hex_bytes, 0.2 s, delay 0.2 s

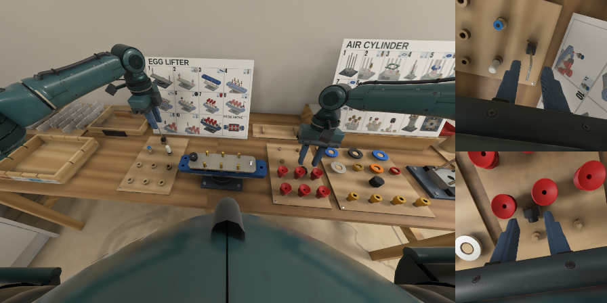R 267 401 309, -5 96 -26, -98 0 19, 33. L -262 349 449, 0 100 0, 7 0 100, 29. Base. Head 0 49. Camera 455, 0 75 66, 100 0 0

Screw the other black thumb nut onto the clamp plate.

7D57FC89E800800800B28800800800800800800BDA800800800800800
